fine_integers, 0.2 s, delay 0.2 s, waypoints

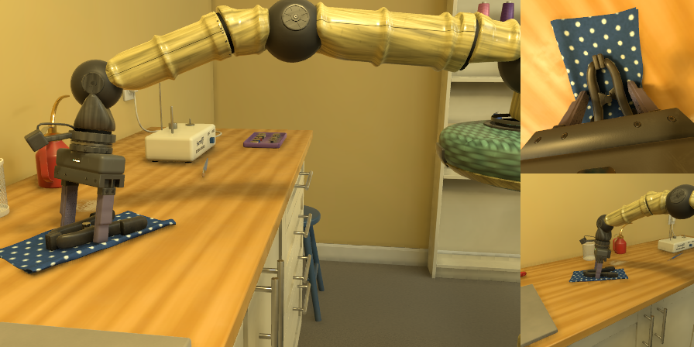R 752 191 17, 9 18 -98, 90 -44 0, 71. Camera 357 917 293, 16 -96 -23, -99 -16 0
75177,19092,1730,-25623,-15957,-2606,7137

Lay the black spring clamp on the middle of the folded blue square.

75138,18816,2885,-25624,-15966,-2686,7137
